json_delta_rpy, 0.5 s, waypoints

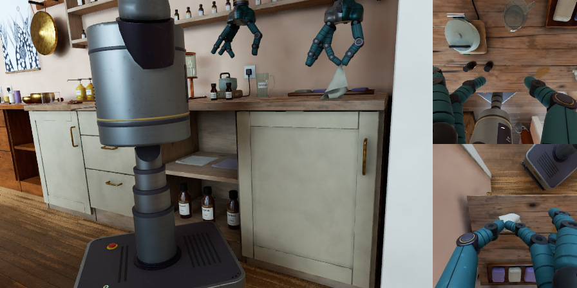R 826 -78 1068, -8 -7 -99, -70 71 1, 0, tips 0 -15 233, 37 124 232, 0 11 234, -37 139 227. L 563 400 1157, 1 0 -100, 70 -71 1, 104, tips 0 68 232, 37 -160 210, 0 -65 234, -37 -164 207. Camera -14 -1203 992, 24 95 -20, 97 -25 -5

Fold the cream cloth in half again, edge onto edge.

{"right": {"position": {"x": -0.2, "y": 0.5, "z": 1.2}, "rotation": {"roll": -0.2, "pitch": 0.7, "yaw": 0.0}, "thumb": {"thumb_x": 0.0, "thumb_y": 30.8, "thumb_z": -15.9}, "index": {"index_x": 0.0, "index_y": -0.2, "index_z": 0.1}, "middle": {"middle_x": 0.0, "middle_y": -43.4, "middle_z": -24.4}, "ring": {"ring_x": 0.0, "ring_y": 4.1, "ring_z": -2.3}}, "left": {"position": {"x": 0.0, "y": 0.4, "z": -0.3}, "rotation": {"roll": 0.3, "pitch": 0.3, "yaw": 0.3}, "thumb": {"thumb_x": 0.0, "thumb_y": 0.3, "thumb_z": -0.4}, "index": {"index_x": 0.0, "index_y": -5.0, "index_z": -4.9}, "middle": {"middle_x": 0.0, "middle_y": -0.2, "middle_z": 0.0}, "ring": {"ring_x": 0.0, "ring_y": 0.4, "ring_z": 0.0}}}
